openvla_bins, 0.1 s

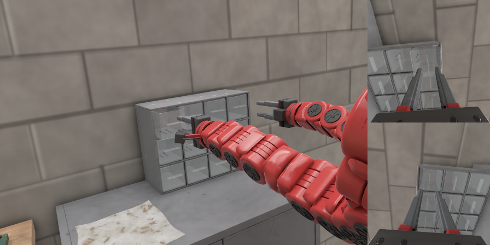R 259 -45 962, -45 -14 88, 10 97 21, 27. L -6 7 857, -45 -14 88, -11 -97 -21, 29. Camera 443, -10 -97 -21

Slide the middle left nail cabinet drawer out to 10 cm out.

128 130 129 128 128 128 86 128 130 129 128 128 128 91
